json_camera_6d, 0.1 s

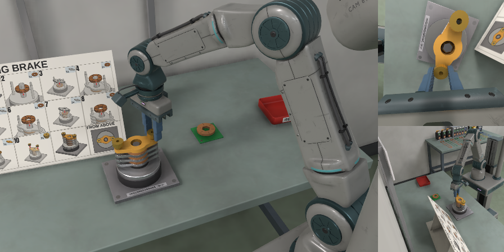R -95 18 1073, 1 79 61, -70 -44 57, 28. Camera 1657, -1 -79 -61
{"arm": {"position": [-0.095, 0.018, 1.073], "rotation": [-0.719, 0.431, -0.546, -0.695, -0.438, 0.570], "gripper": 0.028}}

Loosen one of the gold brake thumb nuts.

{"arm": {"position": [-0.094, 0.019, 1.072], "rotation": [-0.258, 0.593, -0.763, -0.966, -0.154, 0.207], "gripper": 0.018}}
